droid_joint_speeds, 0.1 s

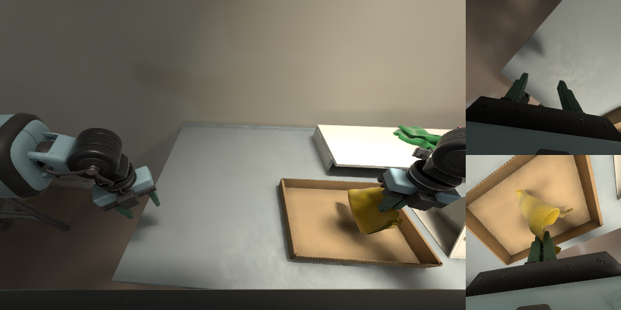R joints 107 83 -90 123 87 -87 58, 369 -404 162, 0 0 -100, -31 -95 0, 3. L joints 128 56 -116 129 -90 75 -79, 376 243 152, 0 0 -100, 50 -87 0, 60. Torso joints 454. Base. Head 0 46. Camera 165 0 571, 70 0 -72, 0 -100 0

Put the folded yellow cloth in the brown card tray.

[-0.03, 0.18, 0.01, 0.11, -0.01, 0.02, -0.07, 1.00, 0.00, 0.00, 0.00, 0.00, 0.00, 0.00, 0.00, 0.46, 0.000, 0.000, 0.000, 0.00, 0.00, 0.00]
